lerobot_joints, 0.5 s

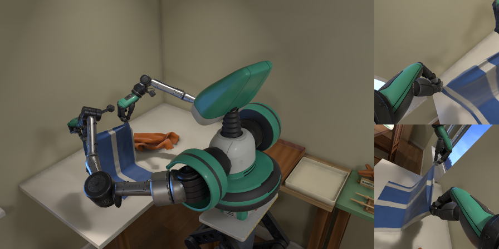R joints 85 18 -52 45 92 -76 -50, 663 -75 259, 5 15 -99, 34 93 16, 0, tips 14 42 125, 25 52 126, 5 47 126, -10 43 56, -22 42 51. L joints 81 37 -57 84 50 -72 32, 668 167 290, 18 -2 -98, -98 13 -18, 0, tips 15 -39 126, 24 -50 125, 8 -49 127, -10 -43 56, -22 -42 51. Torso joints 273. Base. Camera -424 848 1072, 52 -68 -51, -79 -61 0
{"right_j1.pos": 84.9, "right_j2.pos": 17.7, "right_j3.pos": -51.5, "right_j4.pos": 45.1, "right_j5.pos": 92.2, "right_j6.pos": -76.0, "right_j7.pos": -50.2, "right_grip.pos": 0, "right_thumb_x.pos": 14.1, "right_thumb_y.pos": 42.5, "right_thumb_z.pos": 125.4, "right_index_x.pos": 24.9, "right_index_y.pos": 52.4, "right_index_z.pos": 126.4, "right_middle_x.pos": 5.0, "right_middle_y.pos": 47.3, "right_middle_z.pos": 126.0, "right_ring_x.pos": -9.7, "right_ring_y.pos": 42.9, "right_ring_z.pos": 55.8, "right_little_x.pos": -21.8, "right_little_y.pos": 41.8, "right_little_z.pos": 50.9, "left_j1.pos": 81.0, "left_j2.pos": 36.9, "left_j3.pos": -57.2, "left_j4.pos": 83.8, "left_j5.pos": 49.8, "left_j6.pos": -71.7, "left_j7.pos": 32.2, "left_grip.pos": 0, "left_thumb_x.pos": 14.8, "left_thumb_y.pos": -38.6, "left_thumb_z.pos": 126.3, "left_index_x.pos": 24.3, "left_index_y.pos": -49.8, "left_index_z.pos": 125.5, "left_middle_x.pos": 8.3, "left_middle_y.pos": -49.5, "left_middle_z.pos": 126.7, "left_ring_x.pos": -9.7, "left_ring_y.pos": -43.3, "left_ring_z.pos": 55.7, "left_little_x.pos": -21.8, "left_little_y.pos": -41.9, "left_little_z.pos": 51.1, "t1.pos": 273.4, "forward.pos": 0.0, "left.pos": 0.0, "turn_left.pos": 0.0}

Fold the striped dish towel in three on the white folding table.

{"right_j1.pos": 84.8, "right_j2.pos": 17.7, "right_j3.pos": -51.5, "right_j4.pos": 45.1, "right_j5.pos": 92.2, "right_j6.pos": -76.0, "right_j7.pos": -50.3, "right_grip.pos": 0, "right_thumb_x.pos": 16.4, "right_thumb_y.pos": 64.0, "right_thumb_z.pos": 117.2, "right_index_x.pos": 20.4, "right_index_y.pos": 38.6, "right_index_z.pos": 120.8, "right_middle_x.pos": 5.0, "right_middle_y.pos": 37.9, "right_middle_z.pos": 120.7, "right_ring_x.pos": -9.8, "right_ring_y.pos": 42.5, "right_ring_z.pos": 55.8, "right_little_x.pos": -21.5, "right_little_y.pos": 41.8, "right_little_z.pos": 50.9, "left_j1.pos": 81.0, "left_j2.pos": 37.1, "left_j3.pos": -57.1, "left_j4.pos": 83.8, "left_j5.pos": 49.9, "left_j6.pos": -71.6, "left_j7.pos": 32.1, "left_grip.pos": 0, "left_thumb_x.pos": 17.4, "left_thumb_y.pos": -63.9, "left_thumb_z.pos": 117.0, "left_index_x.pos": 21.5, "left_index_y.pos": -40.9, "left_index_z.pos": 121.6, "left_middle_x.pos": 5.5, "left_middle_y.pos": -39.0, "left_middle_z.pos": 121.0, "left_ring_x.pos": -9.8, "left_ring_y.pos": -43.5, "left_ring_z.pos": 55.5, "left_little_x.pos": -21.3, "left_little_y.pos": -41.1, "left_little_z.pos": 51.3, "t1.pos": 273.4, "forward.pos": -0.2, "left.pos": 0.0, "turn_left.pos": 0.0}
